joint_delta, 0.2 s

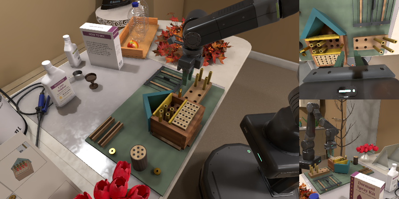R joints 19 23 95 0 62 19, 432 -197 188, 0 1 -100, -62 -78 -1, 30. Torso joints 380. Camera 610 354 671, -3 -69 -73, -100 7 -2

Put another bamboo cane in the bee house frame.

R582498505495498420500
